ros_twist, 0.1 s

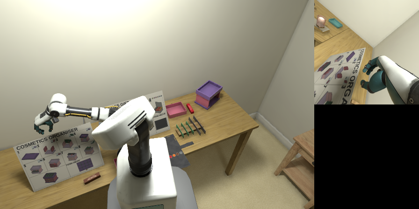R 519 -511 1069, 13 -4 -99, 98 18 12, 23, tips 15 28 124, 24 66 126, 7 66 125, -10 40 66, -21 39 60. Base. Camera -23 314 1981, -8 -72 -69, -99 14 -2

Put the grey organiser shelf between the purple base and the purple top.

twist: {linear: {x: -0.055, y: -0.089, z: -0.041}, angular: {x: 0.01, y: 0.12, z: 0.00}}
gripper: {position: 0.023}
thumb: {thumb_x: 0.000, thumb_y: 0.000, thumb_z: 0.000}
index: {index_x: 0.000, index_y: 0.000, index_z: 0.000}
middle: {middle_x: 0.000, middle_y: 0.000, middle_z: 0.000}
ring: {ring_x: 0.000, ring_y: 0.000, ring_z: 0.000}
little: {little_x: 0.000, little_y: 0.000, little_z: 0.000}
cmd_vel: {linear: {x: 0.000, y: 0.000}, angular: {z: 0.00}}
